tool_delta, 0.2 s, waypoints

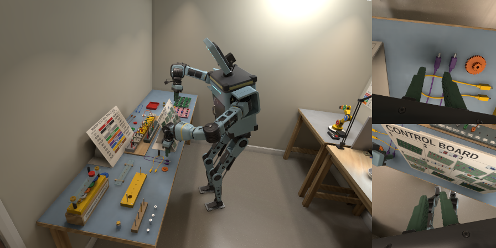R -31 637 1485, -1 98 -19, -38 17 91, 21. L -59 926 1187, 0 100 0, -28 0 -96, 30. Base. Camera 995, 4 49 87, 100 -8 0

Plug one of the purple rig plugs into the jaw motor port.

R500500500 L507503512500500499496 B500500500
